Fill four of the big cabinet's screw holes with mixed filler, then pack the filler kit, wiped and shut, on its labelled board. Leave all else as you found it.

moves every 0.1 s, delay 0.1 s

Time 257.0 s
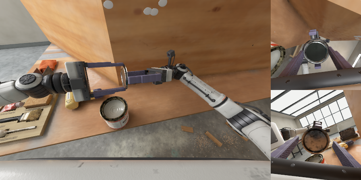C552 R487557316406485470467553578117e596575277 L487557317594515530496416555085e363538252 E500551

R500500500500500500460
R500500501500500500490
R500500501500500500490
R500500500500500500490
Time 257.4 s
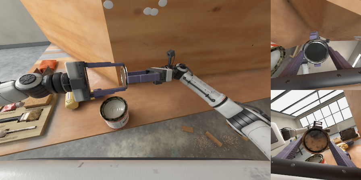C552 R487557316406485470467553578096e596575277 L486557317594515530496416555085e363538252 E500551

hold
hold
hold
hold
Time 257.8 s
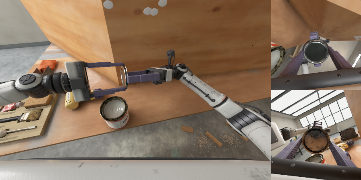C552 R487557316406485470467553578096e596575277 L486557317594515530496416555085e363538252 E500551

hold
L500500500500500500540
L500500500500500500540
L500500500500500500540
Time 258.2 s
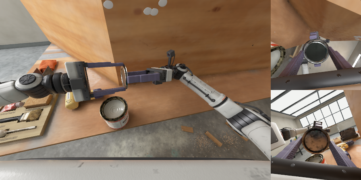C552 R487557316406485470466553578096e596575277 L486557317594515530496416555085e363538252 E500551

L500500500500500500540
L500500500500500500540
L500500500500500500540
L500500500500500500540
